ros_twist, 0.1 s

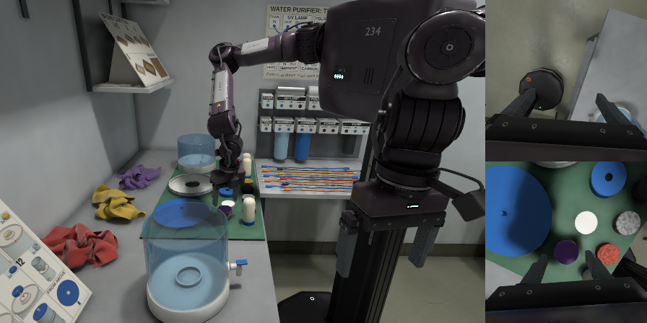R 333 -291 841, 1 -17 -99, -100 -6 0, 68. L 383 299 1047, 0 0 -100, 94 -33 0, 110. Base. Camera 726 469 1322, -48 -80 -36, -86 50 3

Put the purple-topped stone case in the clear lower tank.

right_twist: {linear: {x: 0.000, y: 0.000, z: 0.000}, angular: {x: 0.00, y: 0.00, z: 0.00}}
right_gripper: {position: 0.068}
left_twist: {linear: {x: 0.000, y: 0.000, z: 0.000}, angular: {x: 0.00, y: 0.00, z: 0.00}}
left_gripper: {position: 0.110}
cmd_vel: {linear: {x: 0.000, y: 0.000}, angular: {z: 0.00}}
